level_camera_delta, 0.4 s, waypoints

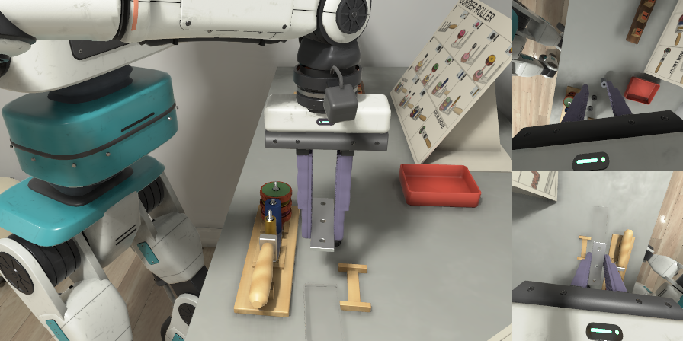R 68 340 445, 1 100 -1, -99 1 15, 27. L 107 254 733, 0 100 -1, 95 0 30, 42. Base. Camera 1272, -2 50 87, 100 4 0

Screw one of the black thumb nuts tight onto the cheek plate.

R452496584501499501496 L524479544501488500500 B499500500
